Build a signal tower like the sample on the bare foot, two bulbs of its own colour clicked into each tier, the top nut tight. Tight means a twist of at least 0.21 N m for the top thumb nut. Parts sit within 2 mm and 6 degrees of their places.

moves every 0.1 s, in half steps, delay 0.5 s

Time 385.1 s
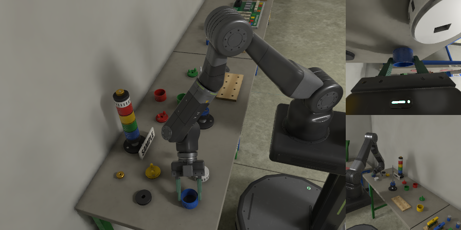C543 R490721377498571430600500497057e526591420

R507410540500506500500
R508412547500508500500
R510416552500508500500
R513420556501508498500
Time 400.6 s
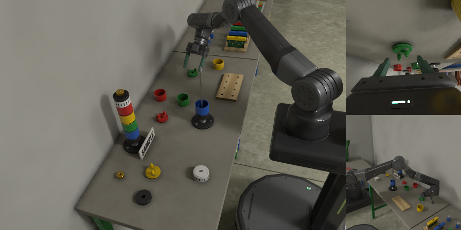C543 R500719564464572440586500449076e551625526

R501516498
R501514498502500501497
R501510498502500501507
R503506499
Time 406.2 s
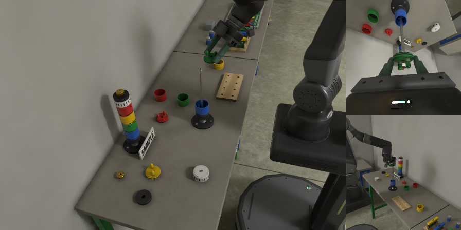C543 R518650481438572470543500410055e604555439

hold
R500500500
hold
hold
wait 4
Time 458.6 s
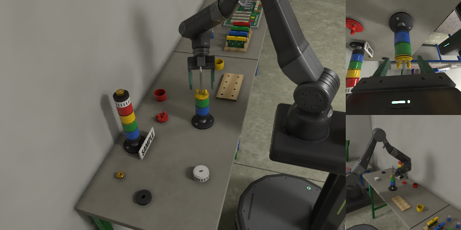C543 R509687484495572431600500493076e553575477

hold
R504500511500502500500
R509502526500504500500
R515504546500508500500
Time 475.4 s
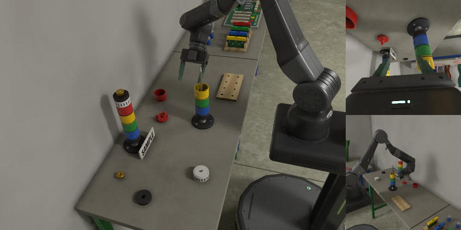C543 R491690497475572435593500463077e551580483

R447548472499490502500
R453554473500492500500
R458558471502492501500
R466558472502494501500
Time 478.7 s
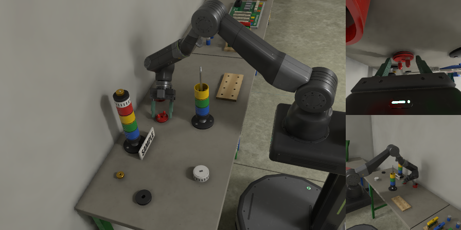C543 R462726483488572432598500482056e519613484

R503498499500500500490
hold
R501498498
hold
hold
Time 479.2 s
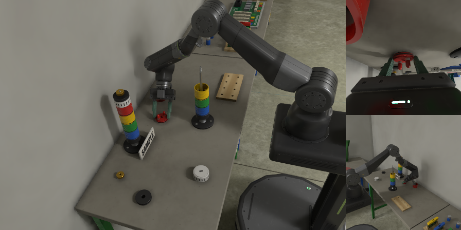C543 R462726483487572432598500481055e519612484

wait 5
R501486498
R501470498
R503450497500502500500
R505432498500506500500
R511416500500510500500
R519410502500514500500
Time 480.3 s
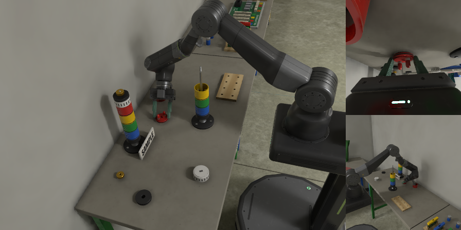C543 R462725483487572432598500481055e519612484

R527410503500518500500
R534414502498522499500
R536416503498526499500
R536416503500526500500
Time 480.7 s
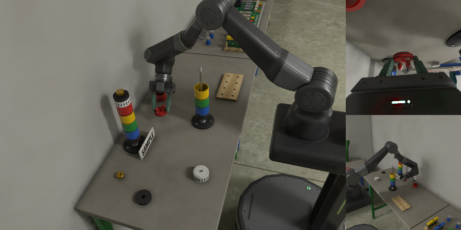C543 R463711483484572433597500477055e525601481

R535416500500524500500
R534416497500524500500
R531414494500524500500
R530414491500524500500
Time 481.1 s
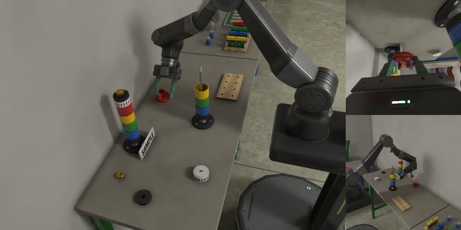C543 R470692484473572436592500460055e539585477

R532414488500526500500
R537416485500528500500
R546424485500528500500
R555434485500530500500
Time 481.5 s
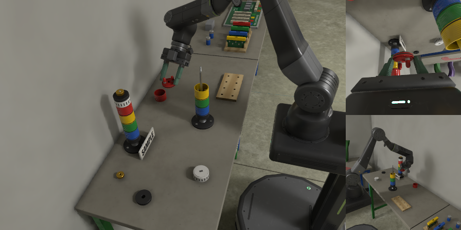C543 R477673484461572443583500444055e556571470

R564450482500534500500
R573466482500534500500
R575482483500528500500
R571494483500522500500
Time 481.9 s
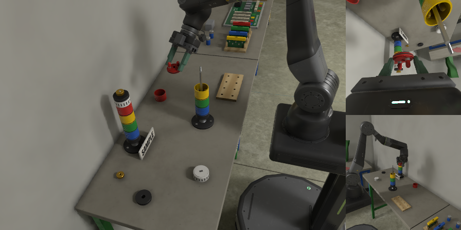C543 R485655481450572452569500427055e575561458

R549506488501514498500
R526514491
R508518497
R502514501500500500500
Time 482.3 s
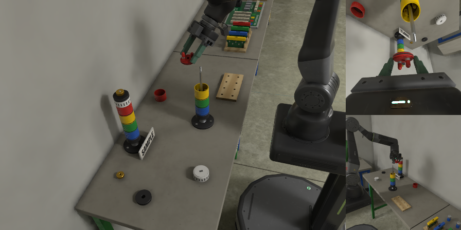C543 R502647477438572467547500412055e596556444

R500512500
R500510500
R500506500
R501504498
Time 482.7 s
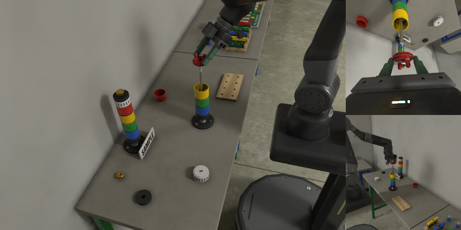C543 R508649476438572470543500410055e602555440

R501502498
hold
hold
hold
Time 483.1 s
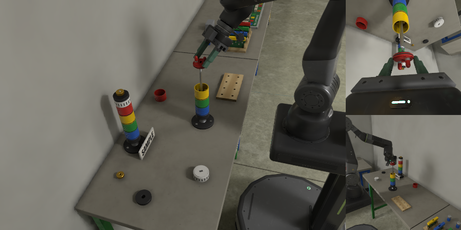C543 R508652476438572470543500410055e601555441

hold
R499500502
hold
hold
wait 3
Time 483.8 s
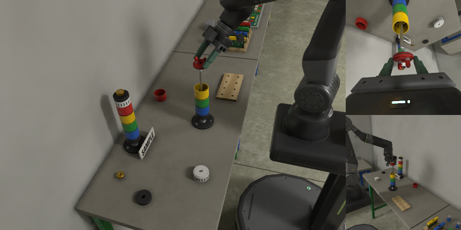C543 R508652476438572470543500410055e601555441

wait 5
R500502500
R500506500
R500506500
R503504499
R503504499
hold
hold
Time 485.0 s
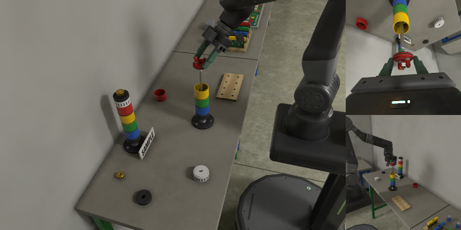C543 R507653476438572470543500410055e600555442

R501500498
hold
hold
R501502498
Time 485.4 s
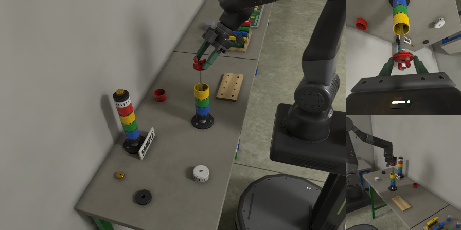C543 R508654476438572470543500410055e600555442

R500504500
R502508501
R502510501
R501510498
R501510498
R501508498
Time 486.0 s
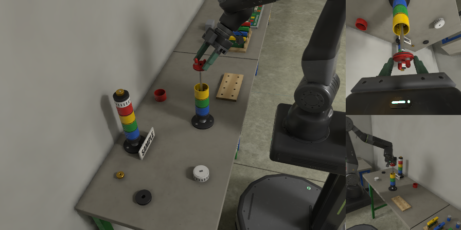C543 R508654476438572470543500410055e599555442

hold
R502502501
hold
hold
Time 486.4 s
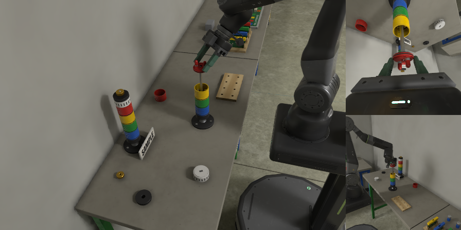C543 R508657476437572470543500410055e598555443

R501498498
hold
hold
hold
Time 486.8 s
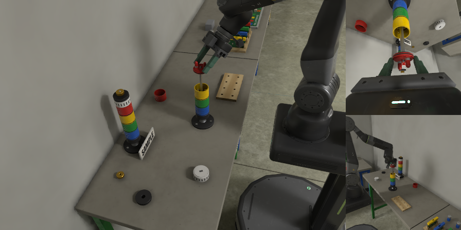C543 R508658476438572470543500410055e597556444

hold
hold
R501500498
R501502498
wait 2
R500502500
R500504500
R500504500
R501504498
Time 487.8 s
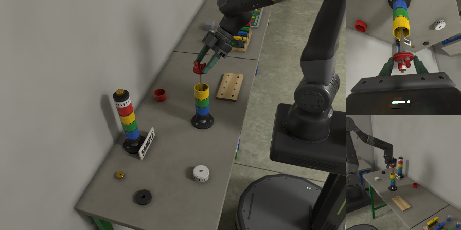C543 R508658476438572470543500410055e597556444

R501504498
R501504498
R500504500
hold
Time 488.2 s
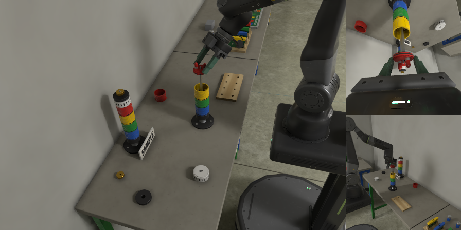C543 R507659476438572470543500410055e597556444

R500502500
R501502498
hold
hold
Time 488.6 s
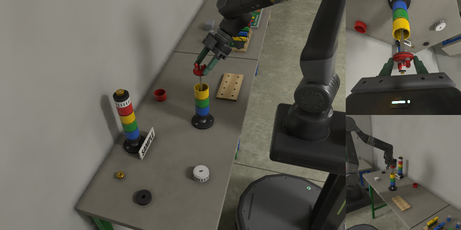C543 R507660476438572470543500410055e596556445

R500504500
R500508500
R500514500
R500520500
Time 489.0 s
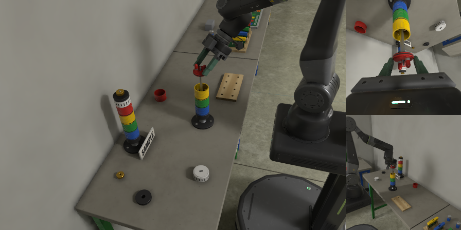C543 R507660476438572470543500410055e596556445

R500526500
R501528498
R500528500
R502528501
R502530501
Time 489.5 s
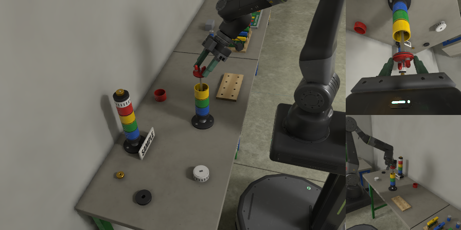C543 R507663476438572470543500410055e593556447

R501530498
R501526498
R503522499
R503516499
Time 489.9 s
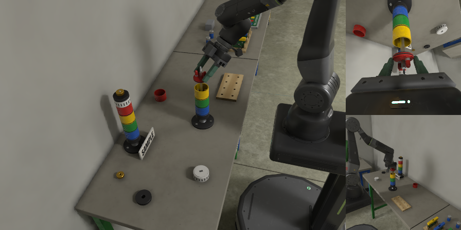C543 R507669476438572470543500410055e589557450

R501510498
R501504498
hold
hold
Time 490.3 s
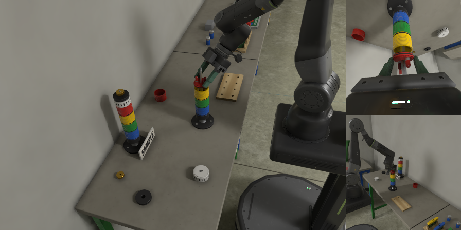C543 R507675476438572470543500410055e584558454

hold
hold
hold
hold
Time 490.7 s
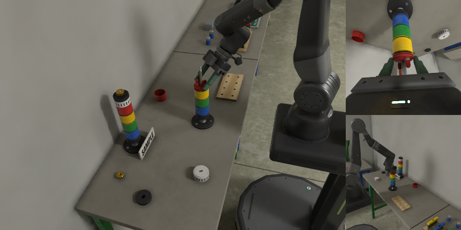C543 R507677476438572470543500410055e583558454

hold
R500500500
hold
R502502501
hold
R502502501
R502504501
R502504501
R500504500
hold
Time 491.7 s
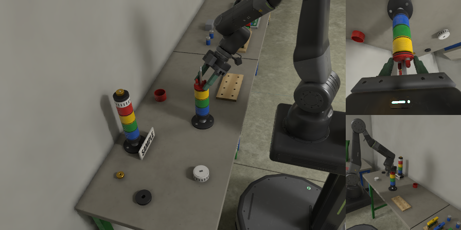C543 R507678476438572470543500410055e583558455

R502504501
hold
R502506501
hold
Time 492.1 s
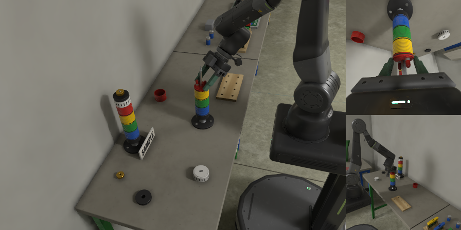C543 R507678476437572470543500410055e582559455

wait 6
R502504501499500497515
R502502501499500497521
hold
R502500501
R500498500500500500500
R503498499
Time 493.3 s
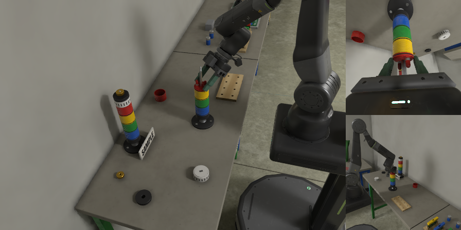C543 R507679476437572470543500410055e582559456

R507498503
R513496506
R522496510
R532494512
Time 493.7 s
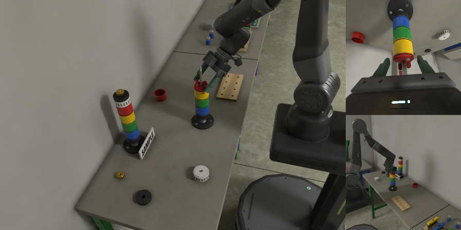C543 R508679476438572470543500410076e582559456

R537492514
R535494515
R526498511
R517500507
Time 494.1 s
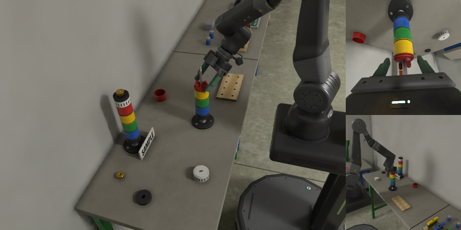C543 R509678477438572470543500410076e584558455

R508500501
hold
hold
R500500511
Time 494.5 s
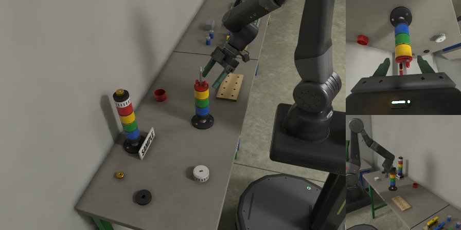C543 R517677481437572470543500410076e587558455

R500500526500498500500
R495502546500496500500
R486506562500494500500
R475512568500492500500
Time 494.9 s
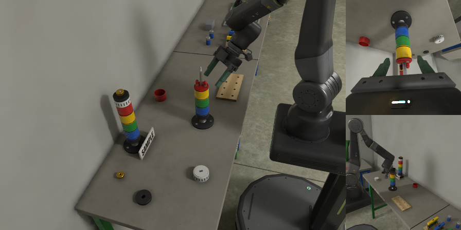C543 R518677481438572470543500410076e587558455

R463518569502490501500
R449524563502492501500
R439528556500494500500
R434532547500494500500
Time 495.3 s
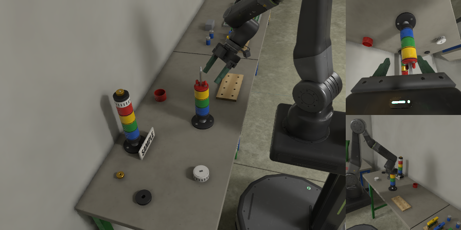C543 R517678491439572468546499411076e583560462

R432536540502494501500
R433536534502494501500
R432536531500494500500
R431540529499494502500
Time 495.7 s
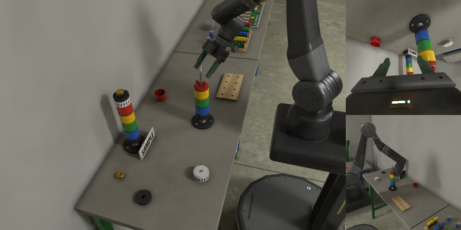C543 R506683505441572464552500414076e572567476

R432544527501494503500
R432546525502496501500
R432546521502496501500
R434548517500496500500
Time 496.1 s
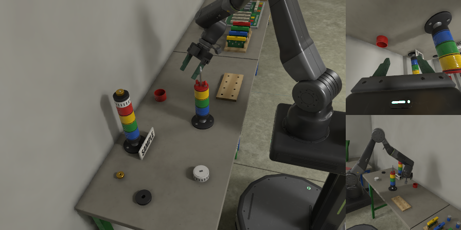C543 R491691514443572461556499417076e559577486

R436550512500496500500
R440550502
R446546498
R462534497501500503500
